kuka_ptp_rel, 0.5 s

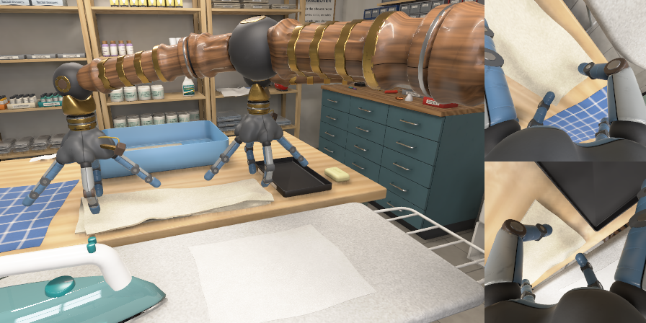R joints -25 86 -87 32 85 -88 -123, 733 312 65, 0 0 -100, -100 0 0, 75, tips 0 -47 179, 146 0 158, 0 47 179, -146 0 158. L joints 15 93 106 49 -102 -80 -62, 735 741 64, 0 0 -100, -100 0 0, 75, tips 0 47 179, 146 0 157, 0 -48 179, -146 0 158. Torso joints 306. Camera -67 622 424, 89 -29 -35, -32 -95 -2

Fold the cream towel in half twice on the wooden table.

R: PTP_REL {A1 1.64, A2 1.32, A3 0.93, A4 3.07, A5 -0.13, A6 -1.84, A7 1.34}
R: GRIP(75.1)
L: PTP_REL {A1 -0.22, A2 1.57, A3 -1.51, A4 0.29, A5 -0.12, A6 -2.12, A7 0.13}
L: GRIP(58.4)
L: SET_thumb({thumb_x 0.0, thumb_y -5.0, thumb_z -1.0})
L: SET_index({index_x -2.4, index_y 0.0, index_z 1.9})
L: SET_middle({middle_x -0.4, middle_y 9.2, middle_z -2.2})
L: SET_ring({ring_x 1.5, ring_y 0.0, ring_z 1.4})
